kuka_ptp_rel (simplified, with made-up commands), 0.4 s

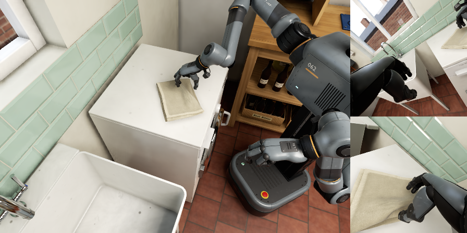R joints 106 107 -124 140 49 -72 107, 479 -367 87, -1 0 -100, 71 -70 -1, 65, tips 16 6 123, 27 88 124, 6 88 124, -13 40 67. L joints 24 14 -9 144 28 -108 12, 479 121 203, 22 -13 -97, -84 48 -26, 38, tips 17 -19 124, 26 -74 125, 6 -74 125, -13 -40 67. Torso joints 598. Camera 832 294 825, -24 -56 -80, -91 42 -2

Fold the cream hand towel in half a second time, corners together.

R: PTP_REL {A1 -2.25, A2 5.02, A3 0.23, A4 -0.93, A5 -2.18, A6 12.59, A7 -17.21}
R: GRIP(65.0)
